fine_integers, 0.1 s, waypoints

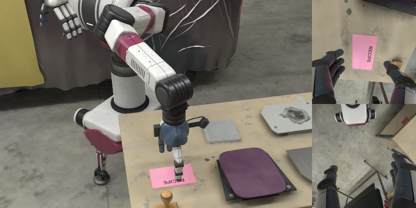R 454 78 294, 0 0 -100, 0 100 0, 126, tips 0 -75 145, 23 74 147, 0 74 147, -23 74 147. L 564 612 66, 0 0 -100, 70 71 0, 96, tips 0 58 145, 23 -56 146, 0 -56 146, -23 -55 147. Camera 1199 1019 800, -66 -48 -58, -58 82 -2
45417,7844,29394,11,31411,4,12610,0,-7529,14510,2303,7362,14675,0,7362,14675,-2303,7362,14675,56444,61177,6636,-11852,-29056,8,9611,0,5794,14496,2303,-5598,14641,0,-5587,14644,-2303,-5535,14667

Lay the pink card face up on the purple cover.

45361,7822,29444,17,31418,3,12610,0,-7528,14510,2303,7360,14675,0,7360,14675,-2303,7360,14675,56344,61237,5443,-11892,-29096,-50,9628,0,5812,14457,2303,-5631,14710,0,-5621,14713,-2303,-5570,14664
